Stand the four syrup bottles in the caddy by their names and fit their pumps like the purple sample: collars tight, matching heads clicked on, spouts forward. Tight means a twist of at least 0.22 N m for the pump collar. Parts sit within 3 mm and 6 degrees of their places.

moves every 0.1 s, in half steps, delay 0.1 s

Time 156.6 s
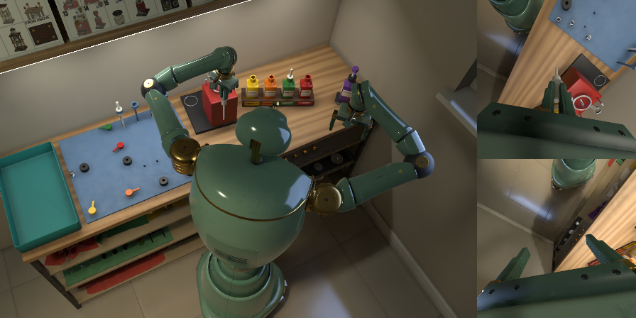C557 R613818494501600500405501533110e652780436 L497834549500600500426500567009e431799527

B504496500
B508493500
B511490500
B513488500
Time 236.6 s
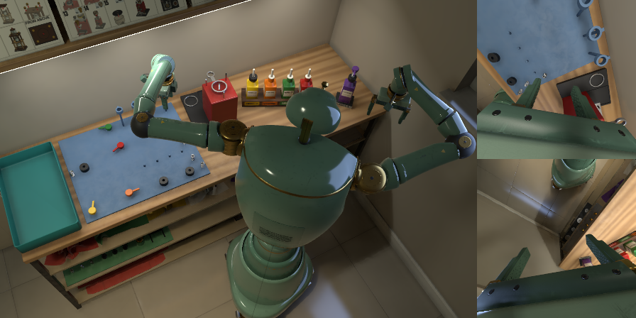C557 R652818514501600500406501533110e691780456 L437853558499600500520500598060e427801487

hold
hold
B499501500
B495504500
B490509500
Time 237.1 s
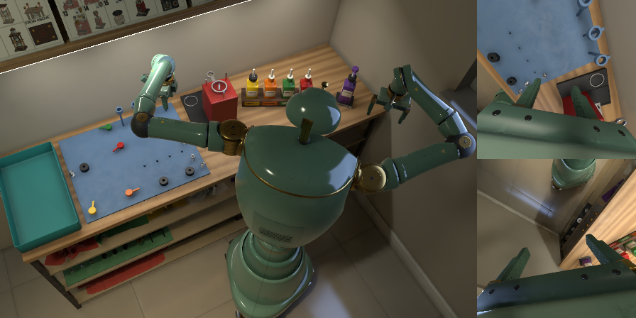C557 R651818514501600500406501533110e690780455 L436853558499600500521500598060e426801486

B485514500
B480518501
B476522501
B472525500
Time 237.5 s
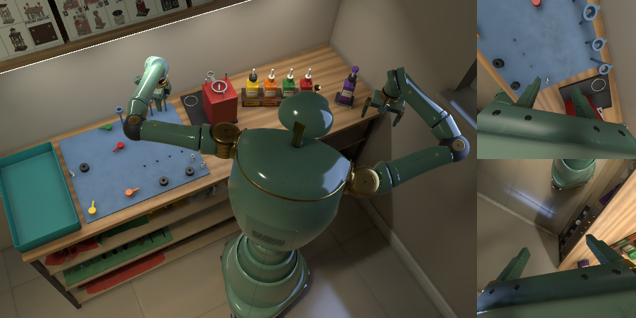C557 R641818508501600500406501533110e679780450 L425853552499600500520500598060e416801480

B470527501
B468529501
B467530501
B466531501
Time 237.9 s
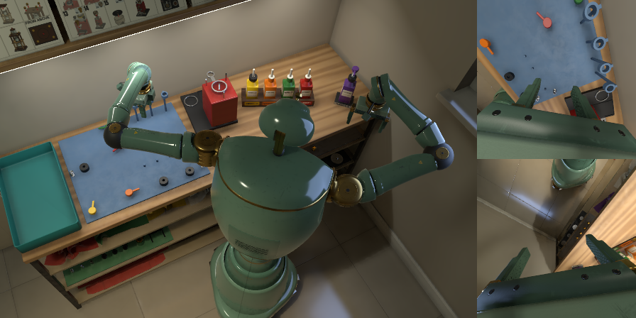C557 R626818500501600500405501533110e663780441 L411853544499600500520500598060e399801471

B467530500
B470527500
B473524501
B475522501
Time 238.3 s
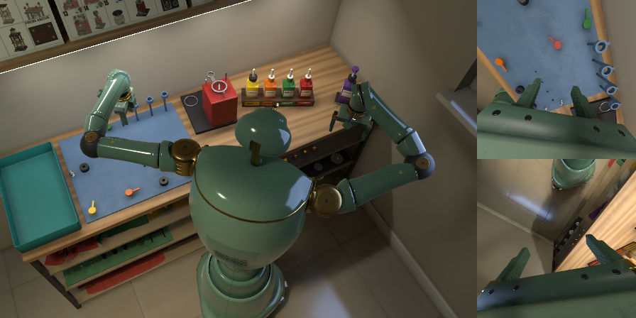C557 R609818491501600500405501532110e647780433 L394853534499600500520500598060e383801462

B479519500
B484515500
B490509501
B495504501
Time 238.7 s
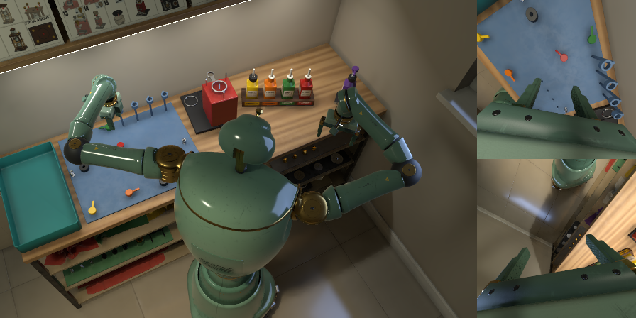C557 R598818486501600500405501532110e638780428 L383854528499600500520500598060e374801457

hold
hold
hold
L482518490500488500500
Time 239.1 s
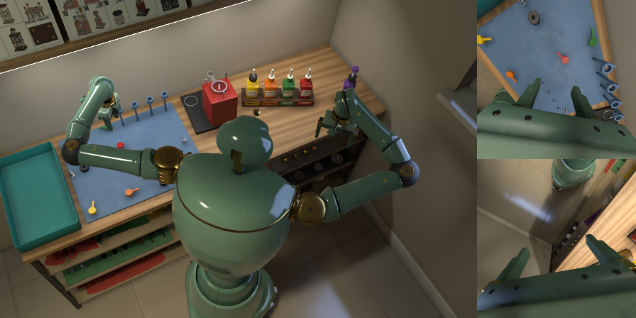C557 R598818486501600500405501532110e638780428 L383853528499600500520500598060e374801457

L463538480500472500500
L447554470500452500500
L436566466500436500500
L430572462500426500500e498508471
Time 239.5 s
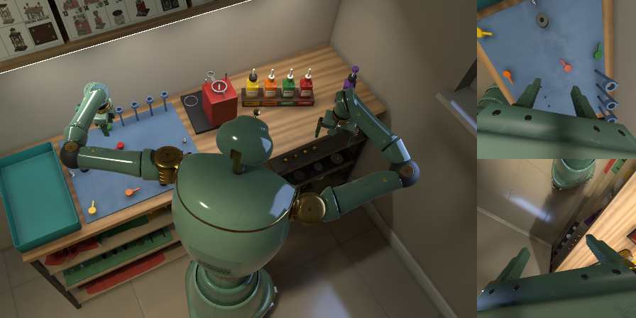C557 R598818486501600500405501532110e638780428 L374863523499600499492501600060e373800451

L428574462502418500500
L430572462502416500500
L431572460500418502500
L430570462500424502500
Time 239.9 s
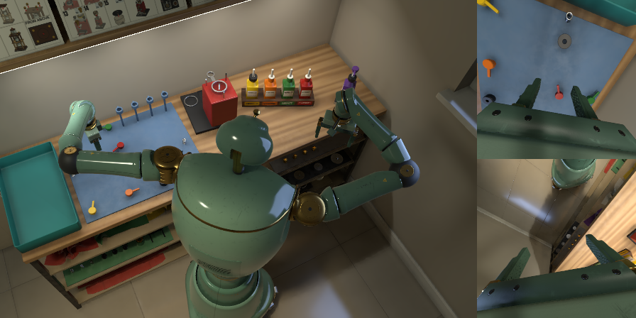C557 R598818486501600500405501532110e638780428 L358880515500600499435501576060e373801449

L434568465500434500500e500516510
L447556472502452500500
L463540482502468500500
L480520489500484502500
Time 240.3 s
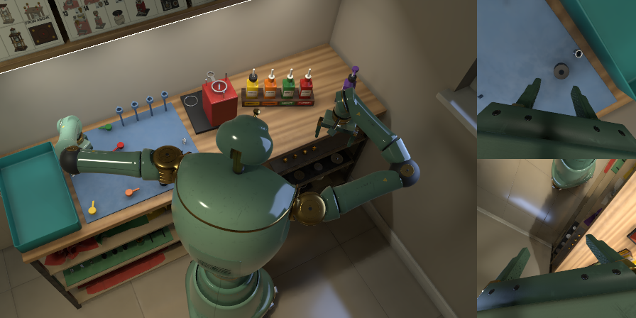C557 R598818486501600500405501532110e638779428 L345894507500600499408500538060e373804451

hold
hold
hold
hold
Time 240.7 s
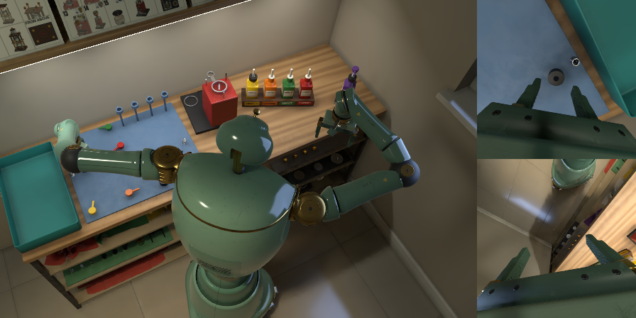C557 R598818486501600500405501532110e638779428 L344895507499600499407500537060e373804452

L500510498
L500524498
L502540500502500498500
L502550500502500498494
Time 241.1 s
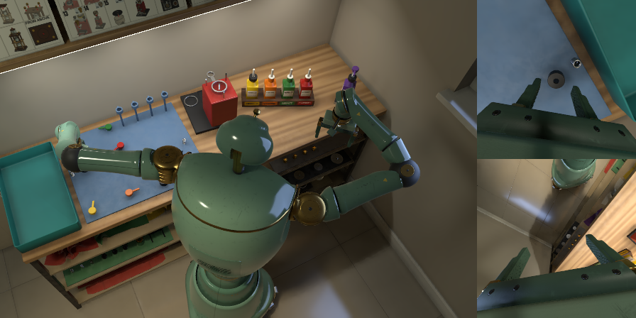C557 R598818486501600500405501532110e638779428 L344900507500600499407500537060e374806454

L500546500
L500534500
L500516500
hold
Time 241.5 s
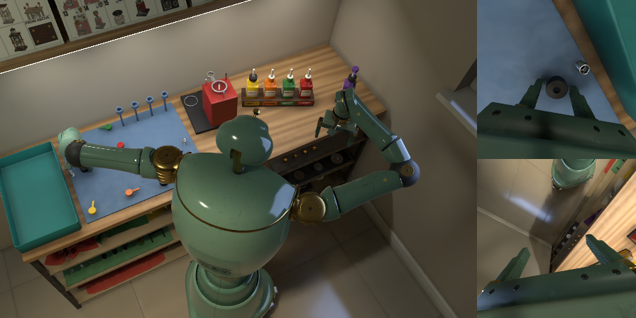C557 R598818486501600500405501532110e638779428 L344908507500600500407500537054e374807460

L500500500
L500500500500500500490
hold
hold
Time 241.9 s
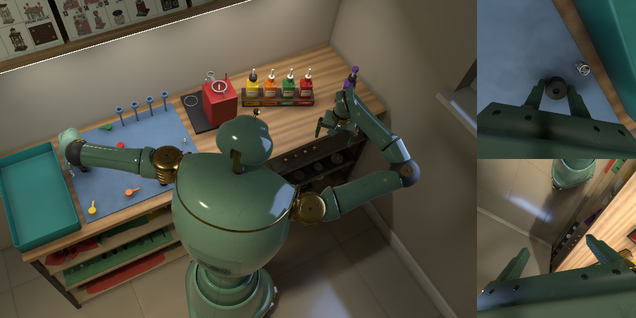C557 R598818486501600500405501532110e638779428 L344908507500600500407500537044e374808460

L500500498
L500500498500500500460
L500500500500500500460
L500500500500500500490
L500500500500500500490
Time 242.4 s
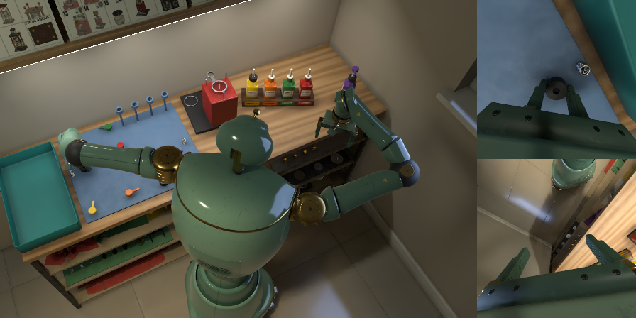C557 R598818486501600500405501532110e638779428 L344908507500600500407500537038e374808460

L500500500500500500490
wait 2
L502476500
L510454502500496500500
L539450510500492500500
L569452523500488500500
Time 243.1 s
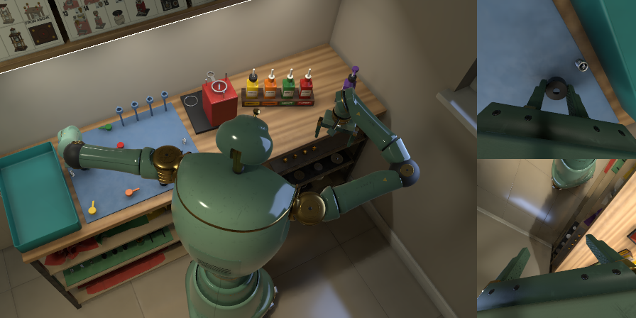C557 R598818486501600500405501532110e638779428 L346902508500600500406500535038e374805455

L587454531498484500500
L595456533498482500500
L595458533500480498500
L596458531500478498500
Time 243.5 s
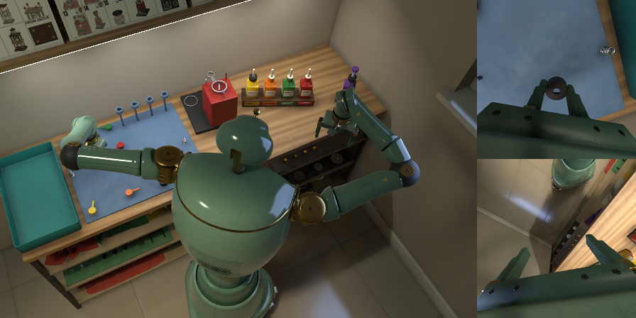C557 R598818486501600500405501532110e638779428 L368891516499600500402499521038e373800453

L598458530500476498500e502498511
L598458530500476500500e502500517
L598458528498476500500e504502529
L599458524498476498500e505502534
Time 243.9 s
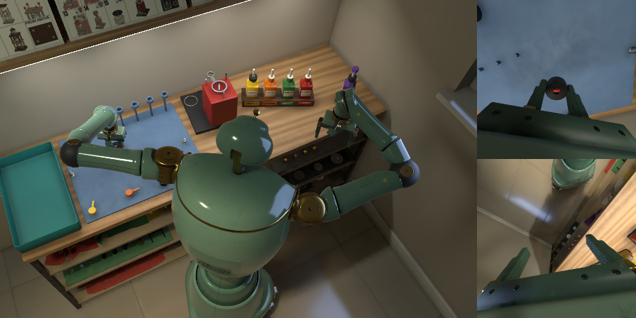C557 R598818486501600500405501532110e638780428 L386883522499600500400499505038e374800457

L601458518500476498500e506504536
L599458515500476498500
L599458513500476498500
L603458508498476500500
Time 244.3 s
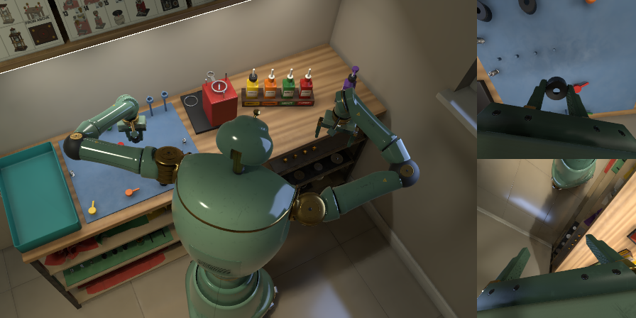C557 R598818486501600500405501532110e638780428 L408873526499600501401500486038e376801466

L601458506498476500500
L600458503500476498500
L598458501500478498500
L598460501500480500500
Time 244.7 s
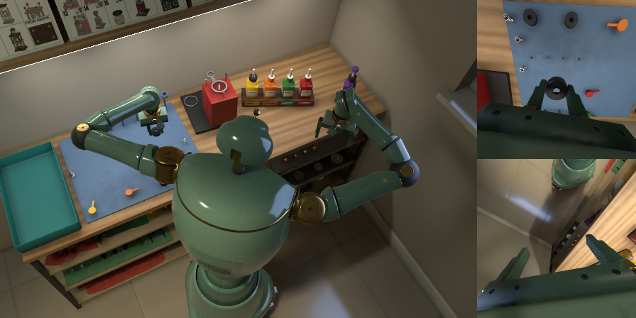C557 R598818486501600500405501532110e638780428 L431864527499600501405500468038e380804479

L600460501500482500500
L598460499500482498500e547502576
L584464498498486498500
L564472500500490500500
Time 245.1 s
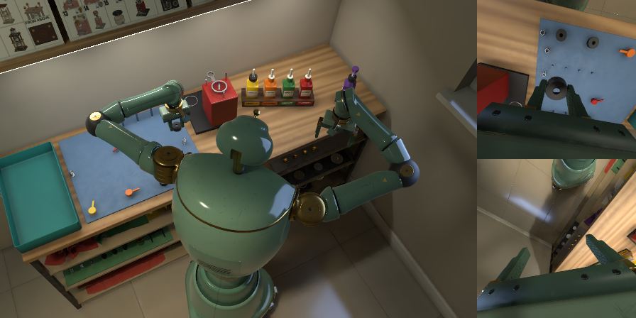C557 R598818486501600500405501532110e638780428 L455854528500600500411500455038e390805496

L535486499500494500500
hold
hold
hold
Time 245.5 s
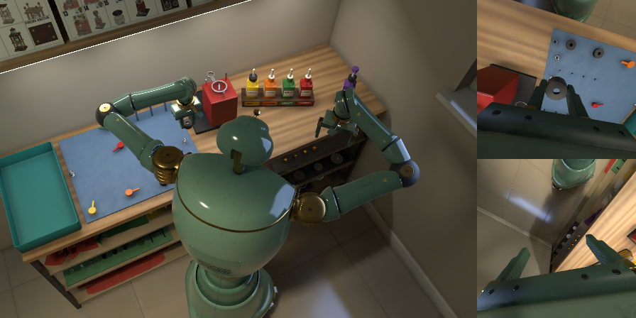C557 R598818486501600500405501532110e638780428 L459853528500600500412500453038e393804499

hold
hold
hold
B502498500
B505495500
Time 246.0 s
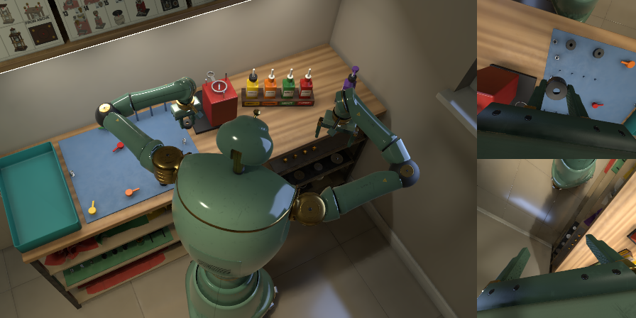C557 R598818486501600500405501532110e638780428 L459853528500600500412500453038e394804499

B508493500
B510491500
B512489500
B515487500
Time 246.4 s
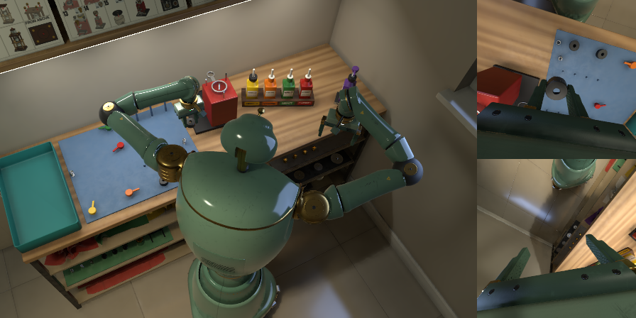C557 R603818488501600500405501532110e643780431 L464853530500600500412500453038e399804502

B518485500
B519483500
B521480500
L500498498 B523479500
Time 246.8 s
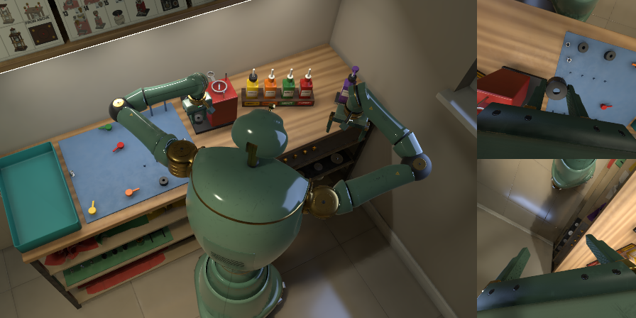C557 R612818494501600500405501532110e653780437 L473853536500600500412500453038e409804508

B524478499
B526477499
B527476500
B528474500
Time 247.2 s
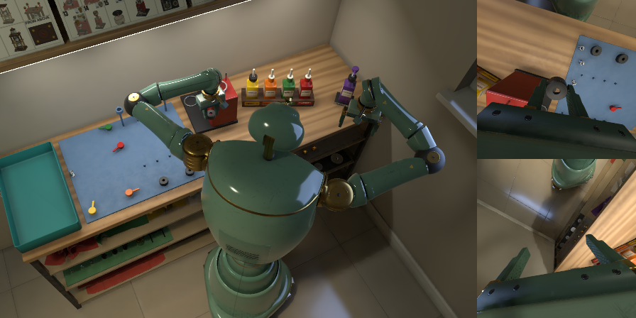C557 R627818502501600500405501532110e667780444 L488853544500600500412500453038e422804515

B529474500
B529474500
B529474500
B530474500
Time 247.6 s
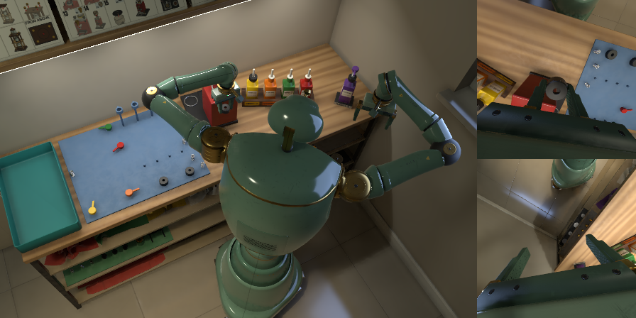C557 R641818509501600500405501532110e682780452 L502853551500600500412500453038e438804524

B530473500
B529474500
B528475499
B527475499
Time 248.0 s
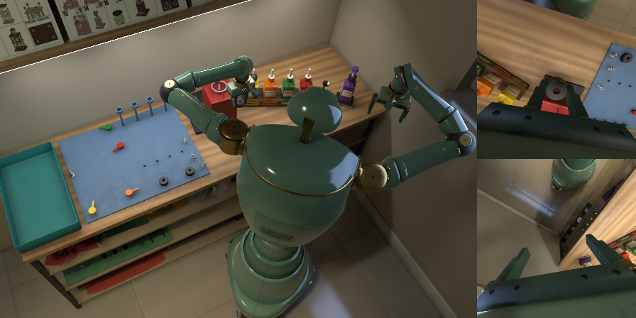C557 R656818518501600500405501532110e697780461 L517853560499600500412500453038e453804532

B526477500
B524478500
B523479500
B522481500
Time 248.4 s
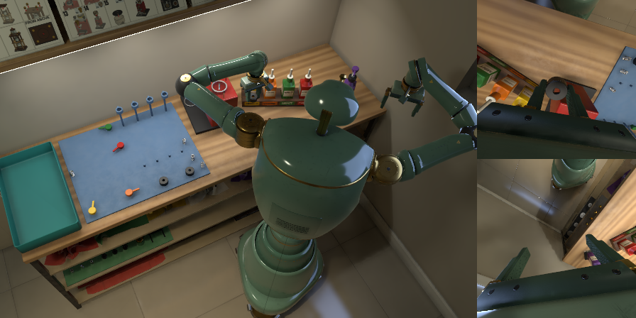C557 R670818525501600500405501532110e710780468 L531853567500600500412500453038e466804540

B519483500
B517484500
B515486500
B513489500
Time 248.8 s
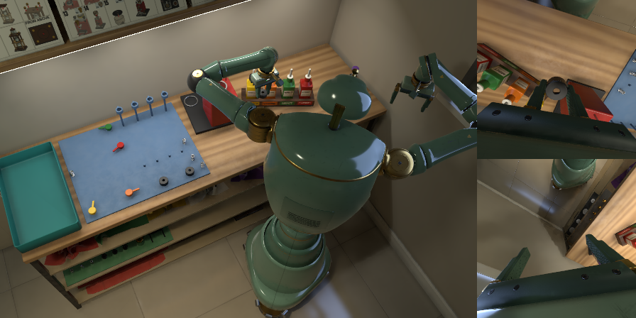C557 R680818530501600500405501532110e720780473 L541853572500600500412500453038e475804545

B510491500
B508493500
B505495500
B502497500
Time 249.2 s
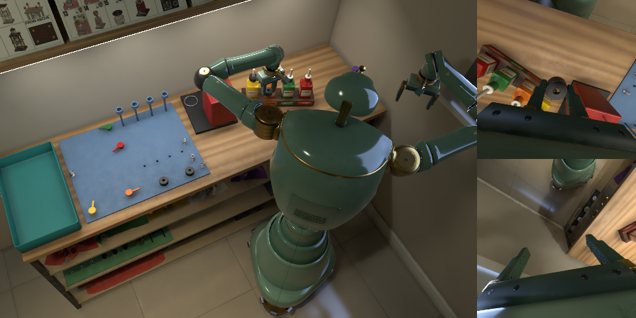C557 R685818533501600500405501532110e724780475 L546853575500600500412500453038e480804547

hold
hold
hold
hold
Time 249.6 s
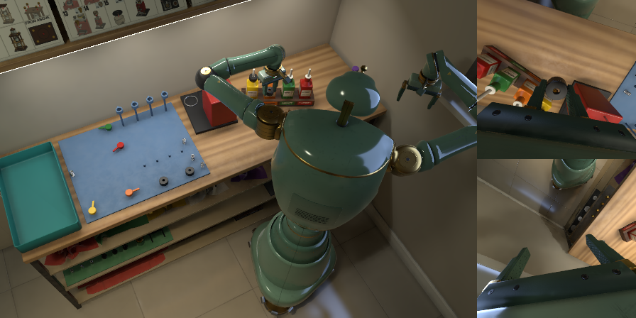C557 R685818533501600500405501532110e724780475 L546853575500600500412500453038e480804547

hold
hold
L502498502
L512490521500496500500
L524480542500492500500
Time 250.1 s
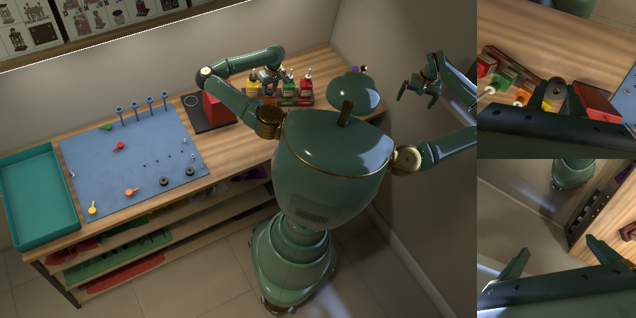C557 R685818533501600500405501532110e724780475 L546852576500600500412500453038e481804549

L533472563500488500500
L543466577502484500500
L550468582502482500500
L555472584502480498500
